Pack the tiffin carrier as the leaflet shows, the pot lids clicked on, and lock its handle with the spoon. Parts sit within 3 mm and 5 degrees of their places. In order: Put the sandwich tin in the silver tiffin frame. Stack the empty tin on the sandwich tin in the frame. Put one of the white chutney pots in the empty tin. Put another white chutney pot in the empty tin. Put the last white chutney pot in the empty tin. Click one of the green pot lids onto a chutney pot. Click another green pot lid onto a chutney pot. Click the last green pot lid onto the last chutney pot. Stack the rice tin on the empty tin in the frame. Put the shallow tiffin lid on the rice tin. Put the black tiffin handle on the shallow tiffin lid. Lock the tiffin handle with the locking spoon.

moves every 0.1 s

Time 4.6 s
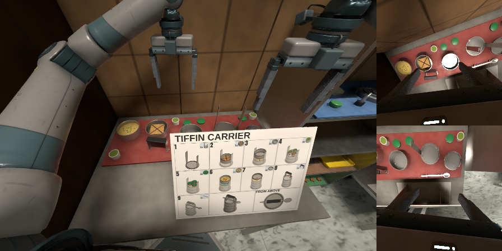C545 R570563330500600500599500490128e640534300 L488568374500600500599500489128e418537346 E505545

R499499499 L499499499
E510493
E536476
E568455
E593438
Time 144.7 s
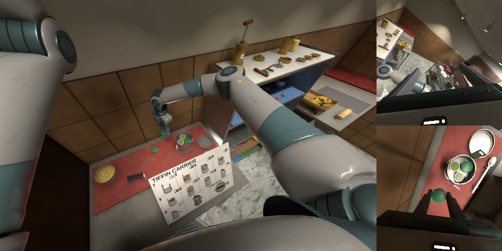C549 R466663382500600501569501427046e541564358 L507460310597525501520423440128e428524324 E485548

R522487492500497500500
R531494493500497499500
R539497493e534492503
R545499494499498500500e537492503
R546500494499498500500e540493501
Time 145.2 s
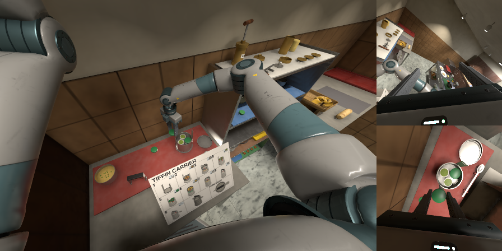C549 R479660380500600501571501430046e555559360 L507460310597525501520423440128e428523323 E485548

R541501494499497500500
R532500496
R520507497500498499500
R510515498
R503526499
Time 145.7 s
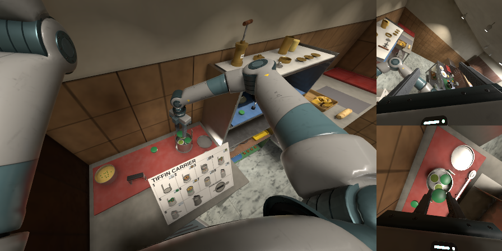C549 R491664378500600500573500432046e565559360 L507460310597525501520423440128e427524324 E485548

R500534499
R500535499
R500528499
R500517499
hold
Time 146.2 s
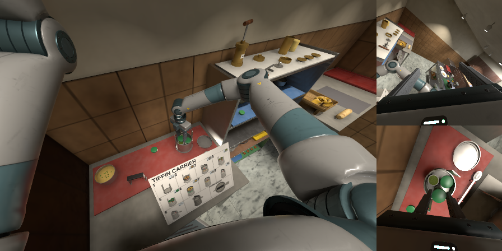C549 R491676378501600500573499432046e563567359 L507460310597525501520423440128e427524323 E485548

hold
hold
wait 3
R499499498
hold
hold
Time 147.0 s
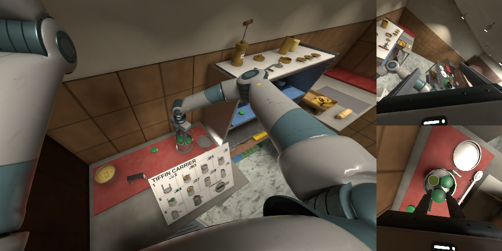C549 R491676378501600500573500432046e563567359 L507460310597525501520423440128e427524323 E485548

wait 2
R500500499
R499502500
R499503500
R499504500
R499505500500500501500
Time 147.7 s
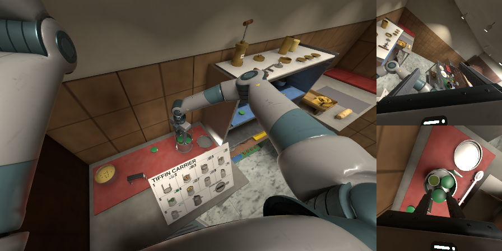C549 R491677379501600500573500432046e562568359 L507460310597525501520423440128e427524324 E485548

R499506499
R499506499
R500506498
R500506498
R500506498
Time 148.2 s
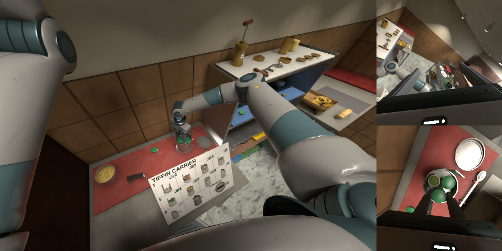C549 R490680379500600500573500432046e562570359 L507460310597525501520423440128e427524324 E485548

R499506499
R500506499
R500505499
R500504498
R500503498
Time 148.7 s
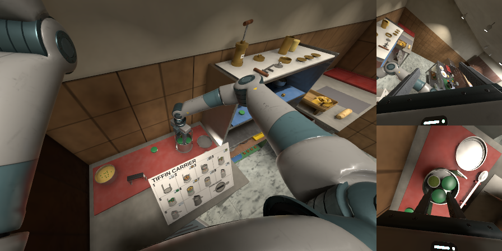C549 R490683379500600500573500432046e562572358 L507460310597525501520423440128e427524324 E485548

hold
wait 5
R500499499
R500500499
R500501499
R500502499
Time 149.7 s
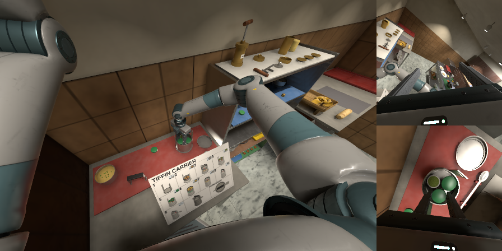C549 R490684379500600500573500432046e561573358 L507460310597525501520423440128e427524324 E485548

hold
R500501499
R500501499
R500501499
R500501499
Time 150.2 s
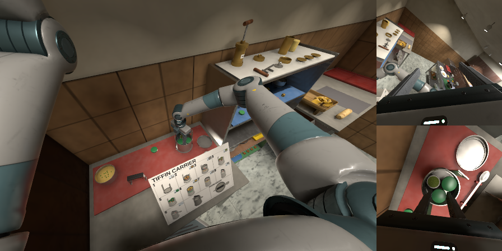C549 R490685379500600500573500432046e561574358 L507460310597525501520423440128e427524324 E485548

R500501499
R500501499
R499501499
R499502498
hold
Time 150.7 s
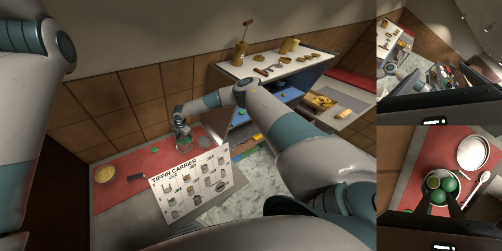C549 R490686379500600500573500432046e561574358 L507460310597525501520423440128e427524324 E485548

R500501498
R500502498
hold
R500503499
R499503499
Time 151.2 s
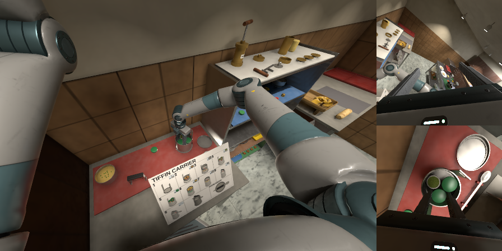C549 R490687379500600500573500432046e561575358 L507460310597525501520423440128e427524324 E485548

R499504499
R500499499
hold
hold
hold
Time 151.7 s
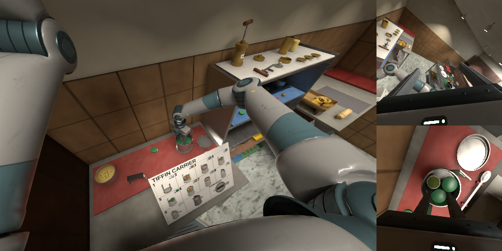C549 R490686379500600500573500432046e561575358 L507460310597525501520423440128e427524324 E485548

hold
hold
R500498498
R500497497
R500496497
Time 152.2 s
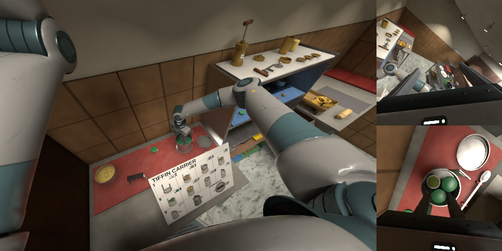C549 R490686379500600500573500432046e561575358 L507460310597525501520423440128e427524323 E485548

R500496498
R500496498
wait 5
R500499499
hold
hold
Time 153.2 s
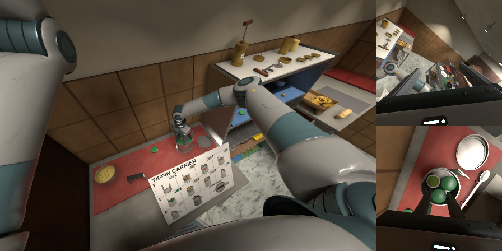C549 R490685378500600500573500432046e561574358 L507460310597525501520423440128e427524324 E485548

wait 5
R500500499
R500501499
R500502499
R500502499
R500502499
R500502499
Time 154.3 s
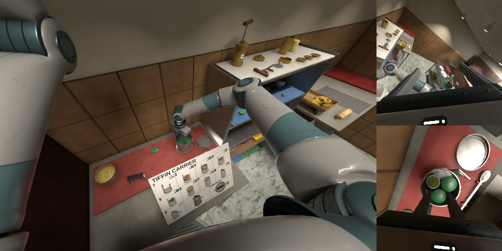C549 R490686379500600500573500432046e561575358 L507460310597525501520423440128e427524324 E485548

R500499499
hold
hold
hold
hold
hold
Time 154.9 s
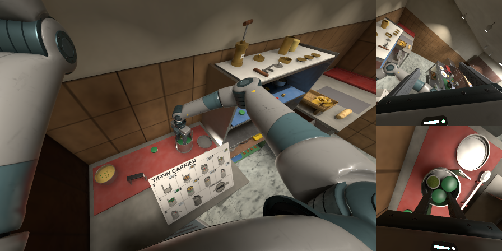C549 R490686379500600500573500432046e561575358 L507460310597525501520423440128e427524324 E485548

R500499498500500500514
R500499498500500500504
hold
hold
hold
hold
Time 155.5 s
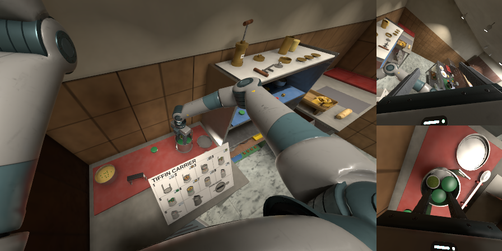C549 R490686378500600500573500432050e561575358 L507460310597525501520423440128e427524324 E485548

R500492499
R500485499
R500475499
R500468498
R499464498501498499500
